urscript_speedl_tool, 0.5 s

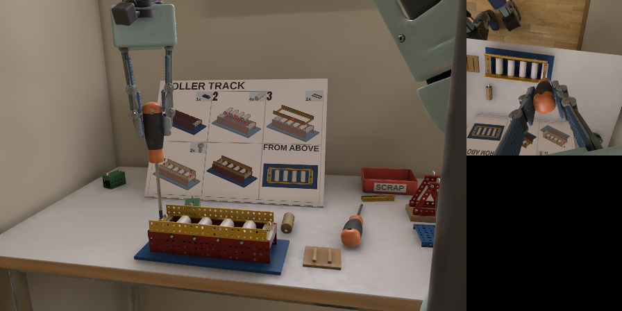R -137 119 671, 0 100 -1, -99 0 -13, 31. Base. Camera 347, -1 26 97, 100 3 0

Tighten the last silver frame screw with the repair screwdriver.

speedl(in_tool([-0.002, 0.001, 0.012, -0.01, -0.01, 1.70]), a=5)
rq_move(215)
set_base([0.000, 0.000, 0.000])
